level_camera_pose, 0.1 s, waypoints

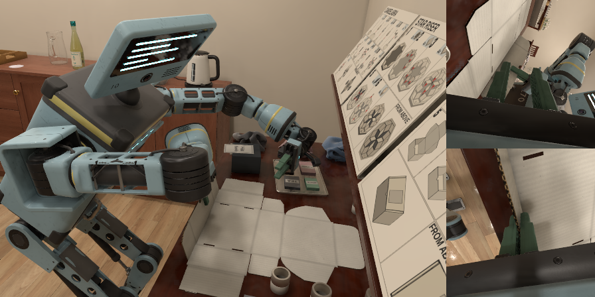R -36 615 913, 27 96 -6, 94 -28 -21, 3. L 207 572 1037, -56 22 -80, -5 -97 -24, 30. Base. Camera 669, 2 43 90, 100 -4 0
R491654478527596494594472479003 L552643509444522420495403476030 B500500500

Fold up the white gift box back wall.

R491652478527596498594473478000 L552643509444523420495403476030
